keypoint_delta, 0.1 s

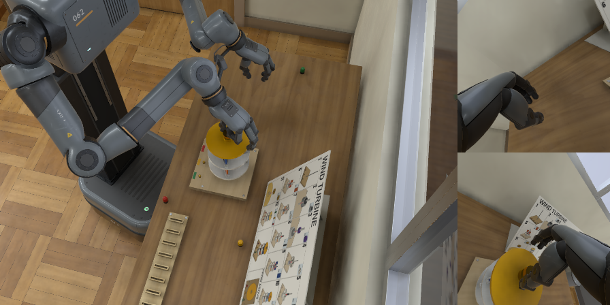R 0 1108 683, -1 99 -10, 81 -5 -58, 77, tips 16 -1 124, 28 92 125, 6 93 125, -13 40 67. L 61 1181 950, 3 100 0, -99 3 10, 30, tips 17 -23 124, 26 -70 125, 6 -70 124, -13 -40 67. Base. Camera 1337, -2 87 49, 100 2 0

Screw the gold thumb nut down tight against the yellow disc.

R514499499509500491497502512t501502500i500500500m500500500r500500500 L500500500496500501505500500t500500500i500500500m500500500r500500500 B500500500
